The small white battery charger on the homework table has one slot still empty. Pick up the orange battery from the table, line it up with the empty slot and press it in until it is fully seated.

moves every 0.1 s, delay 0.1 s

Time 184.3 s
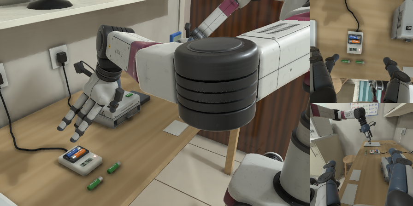C528 R521582492458507409409499542126t500425645i523574647m500574647r477574647e605526555 L460595407470593520557500582113t500566645i523399631m500436647r477398630e517534326

hold
hold
Lt500499500
hold
hold
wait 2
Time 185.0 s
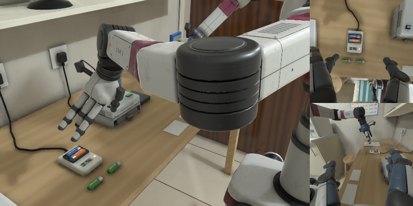C528 R521582492458507409409499542126t500425645i523574647m500574647r477574647e605526555 L460595407470593520557500582112t500566645i523399631m500436647r477398630e517534326

hold
hold
hold
hold
hold
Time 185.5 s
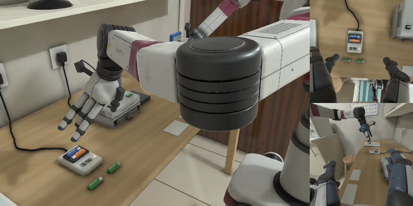C528 R521582492458507409409499542126t500425645i523574647m500574647r477574647e605526555 L460595407470593520557500582112t500566645i523399631m500436647r477398630e517534326

hold
hold
hold
hold
hold
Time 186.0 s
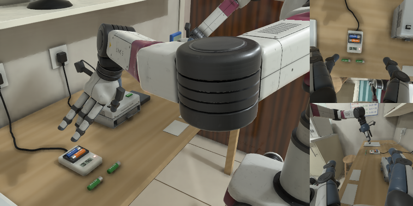C528 R521582492458507409409499542126t500425645i523574647m500574647r477574647e605526555 L460595407470593520557500582112t500566645i523399631m500436647r477398630e517534326

done
